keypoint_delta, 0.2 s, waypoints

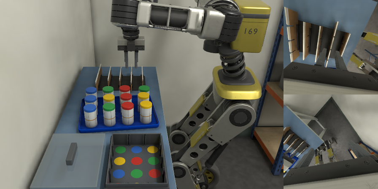R 44 266 1365, 0 100 0, 47 0 88, 110. L -41 446 1067, 0 100 0, 100 0 3, 28. Base. Camera 533, 0 48 87, 100 -1 0

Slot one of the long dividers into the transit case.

R500500500 L500502501500500500500500500 B500500500
